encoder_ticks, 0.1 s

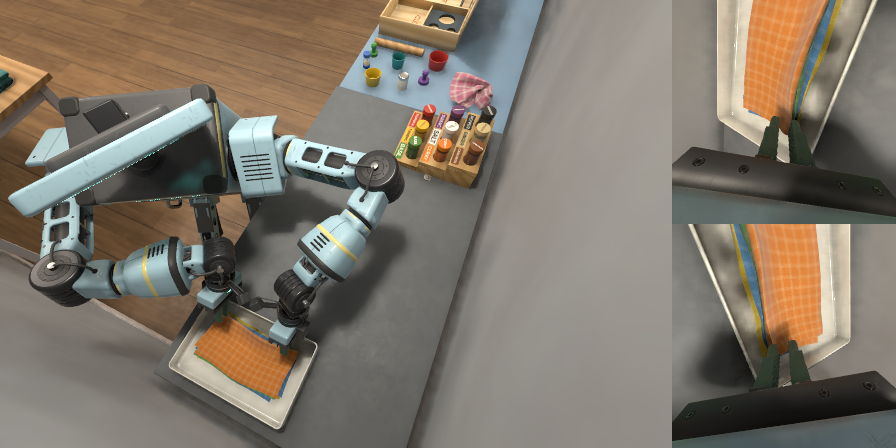R joints 131 -12 -97 91 76 -102 41, 450 100 59, 43 -25 -87, 75 -43 50, 14. L joints -25 119 51 118 85 -46 -62, 545 270 59, 44 -25 -87, -75 43 -50, 14. Torso joints 326. Base. Camera 648 423 927, -45 0 -89, 9 100 -4
3535,1908,948,3081,2909,891,2515,14,1760,3405,2624,3386,3012,1521,1338,14,326,0,0,2048

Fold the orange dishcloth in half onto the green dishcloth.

3530,1906,989,3083,2902,849,2510,18,1778,3385,2649,3395,3044,1484,1318,18,325,0,0,2048
